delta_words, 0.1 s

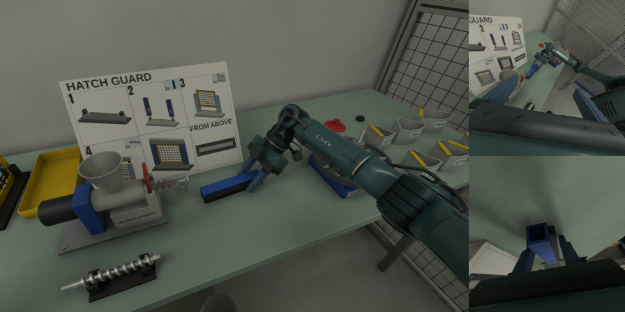R 33 460 439, -55 80 -25, 42 0 -91, 46. L -294 136 186, 77 38 51, 62 -28 -73, 110. Base. Camera 478, 0 64 77, 100 0 0

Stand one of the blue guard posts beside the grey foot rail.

R right 0 close 36 L right 0 B500500500
